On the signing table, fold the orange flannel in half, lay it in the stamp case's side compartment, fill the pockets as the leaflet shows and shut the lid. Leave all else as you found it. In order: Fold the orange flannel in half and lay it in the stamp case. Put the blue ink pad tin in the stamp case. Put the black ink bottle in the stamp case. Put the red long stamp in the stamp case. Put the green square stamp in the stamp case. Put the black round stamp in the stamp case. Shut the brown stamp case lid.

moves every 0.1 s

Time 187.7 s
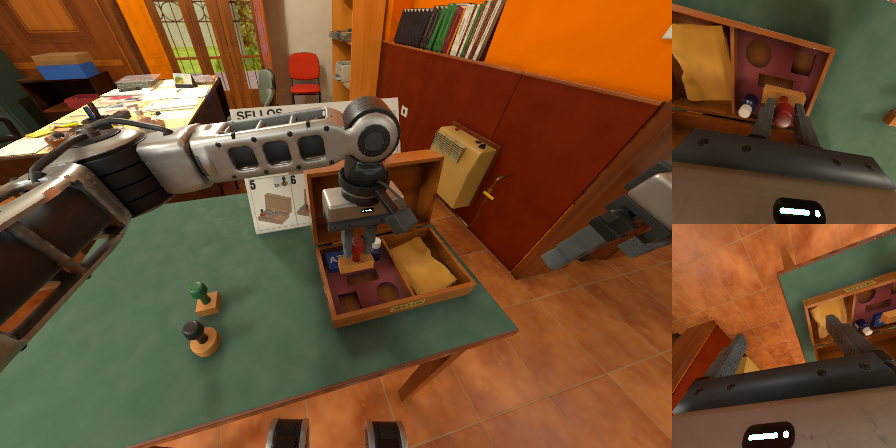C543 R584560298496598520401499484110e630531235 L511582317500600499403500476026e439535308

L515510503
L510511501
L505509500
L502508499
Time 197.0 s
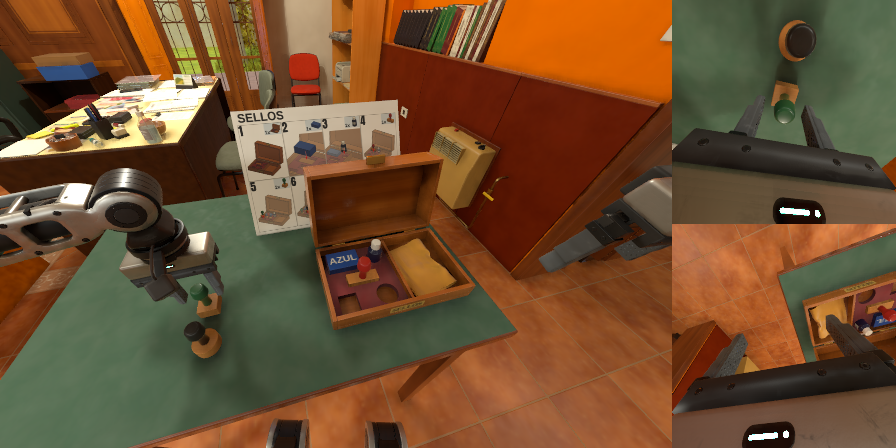C543 R584561297496598520401499484110e630530234 L438598305500600499404500472052e377541265

hold
hold
hold
L500500500500500500495
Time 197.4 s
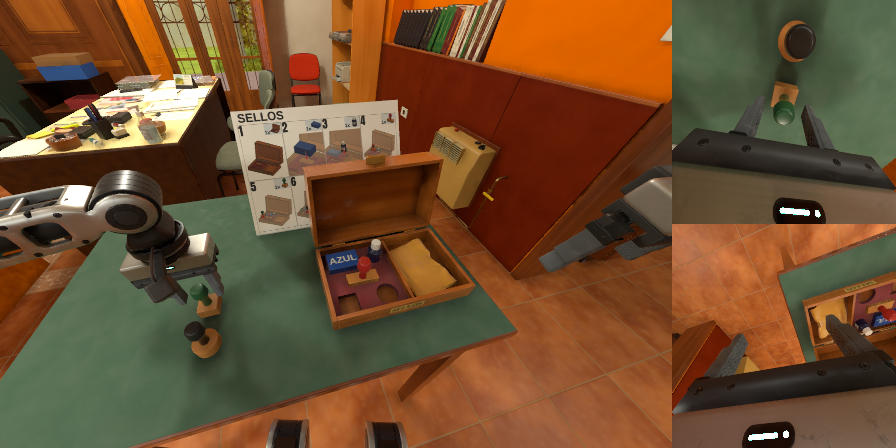C543 R584561298496598520401499484110e630530234 L438598305500600499404500472051e377541265

hold
L500500500500500500495
hold
L500500500500500500495
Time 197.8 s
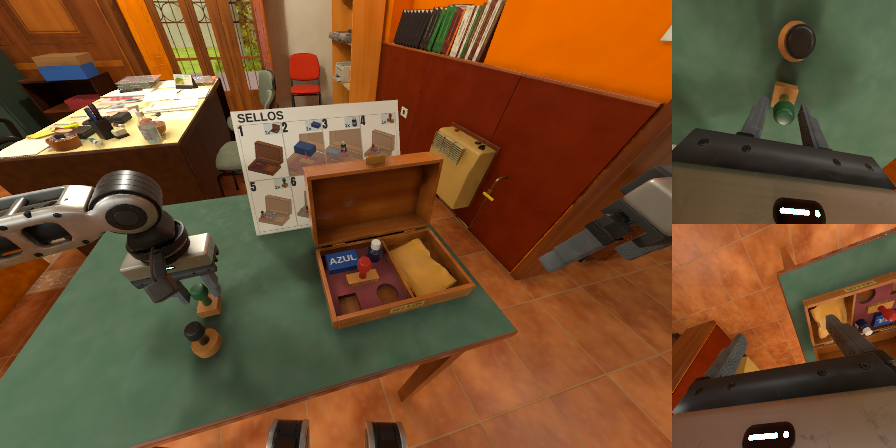C543 R584561298496598520401499484110e630530234 L438598305500600499404500472037e377541265

hold
L500500500500500500495
hold
L500500500500500500495
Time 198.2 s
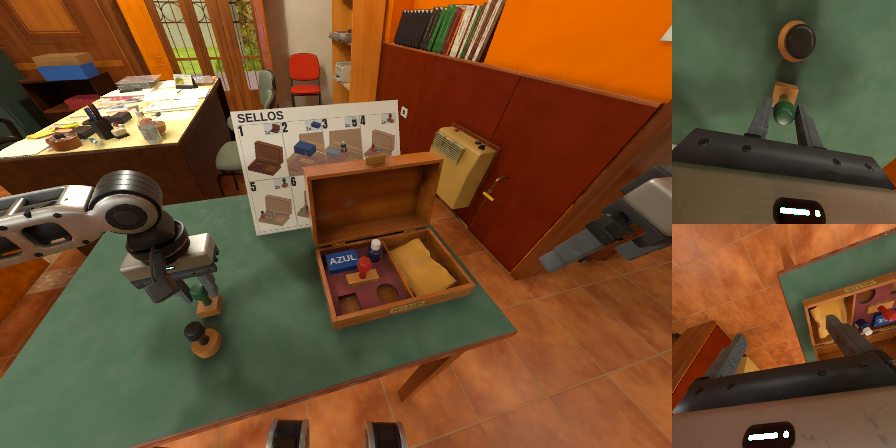C543 R584561298496598520401499484110e630530234 L438598305500600499404500472027e377541265

hold
L500500500500500500495
hold
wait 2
L500496501500500500495
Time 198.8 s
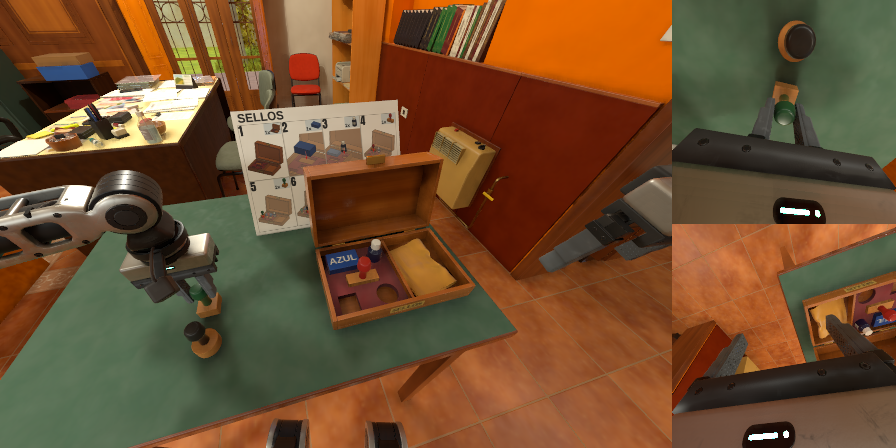C543 R584561298496598520401499484110e630530234 L438598305500600499404500472026e377541265

L501491502
L503487503
L506484503
L515481503500501500500
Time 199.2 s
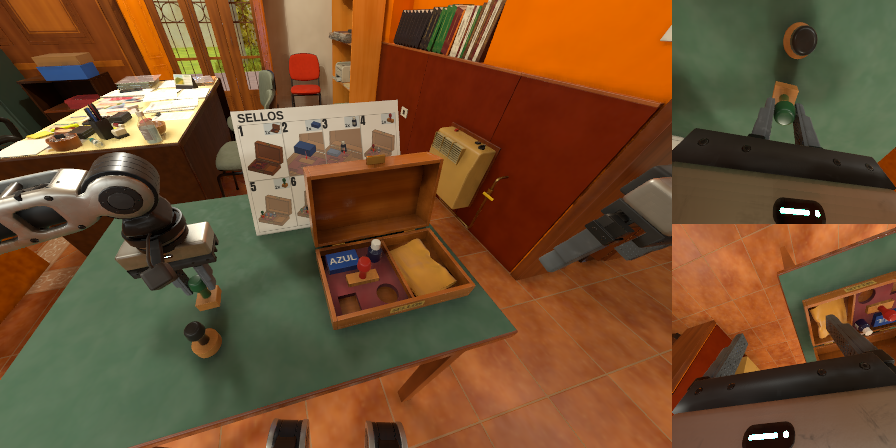C543 R584561298496598520401499484110e630530234 L440592306500600499404500472026e378540267

L525480503
L536481502500501500500
L543482502500501500500e527495539
L544486501
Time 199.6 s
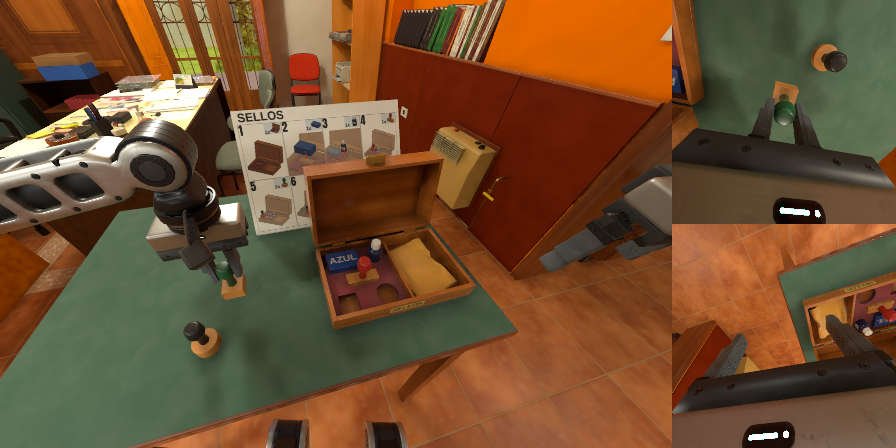C543 R584561297496598520401500484110e630530234 L456583307500600500404500473026e387538281

L542490501
L539495500500501499500
L538499499
L539501498
